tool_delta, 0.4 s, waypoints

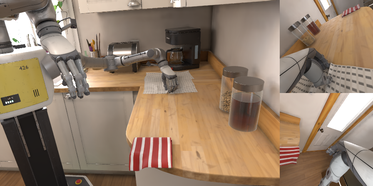R -198 185 530, 0 100 0, 62 0 -78, 104, tips 9 -10 133, 25 112 135, 7 113 135, -11 113 131. L 147 476 1178, 0 100 0, -55 0 84, 29, tips 15 -27 135, 25 -72 135, 6 -74 135, -11 -74 131. Camera 492, -3 38 92, 100 7 0

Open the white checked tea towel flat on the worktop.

R500500500 L578411502500500500501t500500499i500497501m500499500r500501500
